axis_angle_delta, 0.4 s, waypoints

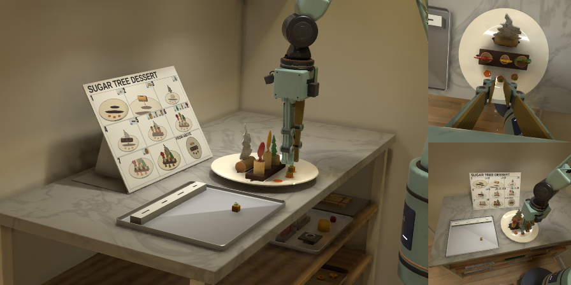R 481 46 77, 0 0 -100, -41 -91 0, 25. Base. Camera 583 1933 608, 6 -96 -26, -100 -7 4

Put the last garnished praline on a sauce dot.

position: 6.9 14.5 0.6; rotation: 0.30 0.96 0.00 0.1
base: 0.0 0.0 0.0
